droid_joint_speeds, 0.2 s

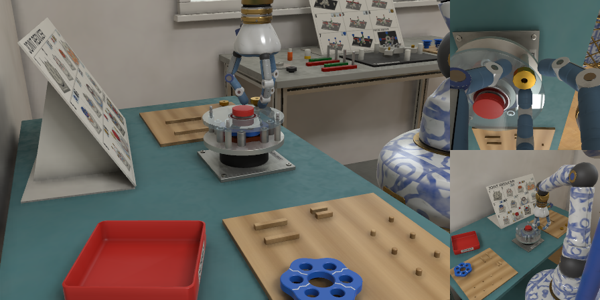R joints 60 13 33 114 -9 54 -171, 392 -198 112, 0 0 -100, -86 52 0, 33, tips 0 -25 147, 21 12 146, -21 13 146. Torso joints 461. Base. Camera 758 666 361, -30 -88 -36, -94 33 -3

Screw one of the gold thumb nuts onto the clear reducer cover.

[0.00, 0.00, 0.00, 0.00, 0.00, 0.00, 0.00, 0.82, 0.000, 0.025, 0.000, -0.020, -0.009, 0.000, 0.014, -0.010, 0.000, 0.000, 0.000, 0.000, 0.00]
